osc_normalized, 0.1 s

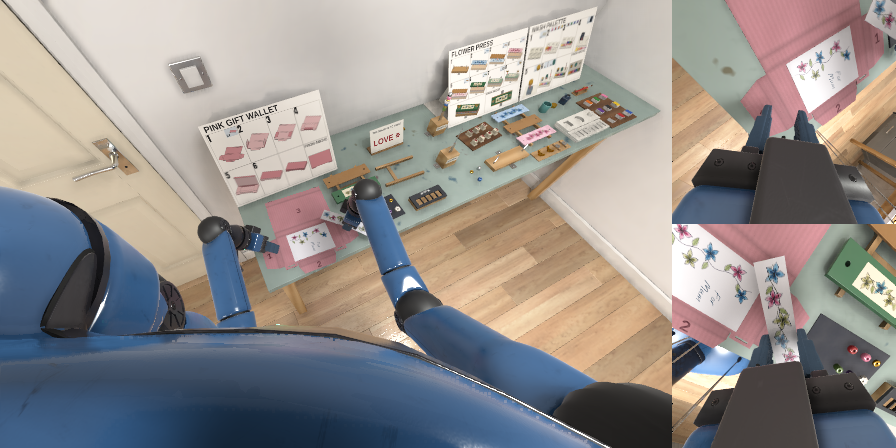R 536 69 61, 12 19 -97, 98 -17 9, 37. L 384 301 59, 27 -35 -89, -9 -94 34, 35. Base. Head 13 61. Camera 94 15 844, 47 11 -87, 22 -97 0

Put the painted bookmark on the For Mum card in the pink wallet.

[-0.059, 0.097, -0.002, -0.011, 0.004, 0.156, 0.26, -0.020, 0.027, -0.008, 0.094, 0.000, -0.137, 0.27, 0.000, 0.000, 0.000, 0.000, 0.000]
